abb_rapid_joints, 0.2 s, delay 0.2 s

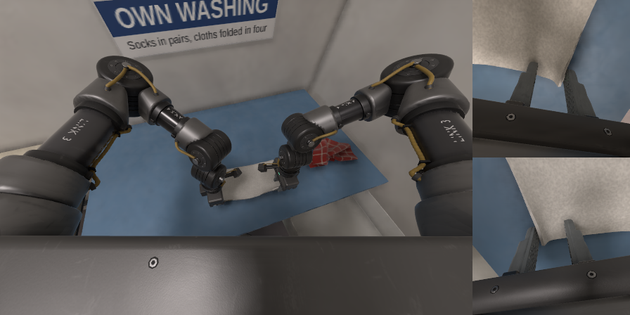R joints 91 21 -120 126 -65 -16 -92, 373 -170 824, -1 0 -100, 98 22 -1, 34. L joints 89 2 -116 128 -69 -16 -45, 318 74 826, -1 0 -100, -97 -22 1, 35. Torso joints 732. Base. Head 0 57. Camera 120 0 1414, 54 0 -84, 0 -100 0
T_ROB_R: MoveAbsJ [91.1,21.5,-119.6,126.3,-65.1,-15.6,-91.6], vmax, fine, tool0;
T_ROB_R: g_MoveTo 34.2;
T_ROB_L: MoveAbsJ [88.9,2.5,-116.4,127.6,-68.9,-16.4,-44.9], vmax, fine, tool0;
T_ROB_L: g_MoveTo 35.1;
Set_torso [732.1];
Set_base [0.0,0.0,0.0];
Set_head [0.1,57.2];

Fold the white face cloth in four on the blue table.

T_ROB_R: MoveAbsJ [91.1,21.6,-119.7,126.5,-65.1,-15.7,-91.5], vmax, fine, tool0;
T_ROB_L: MoveAbsJ [90.6,-0.6,-114.9,132.5,-70.4,-15.7,-36.5], vmax, fine, tool0;
T_ROB_L: g_MoveTo 39.1;
Set_base [-0.1,0.0,0.0];
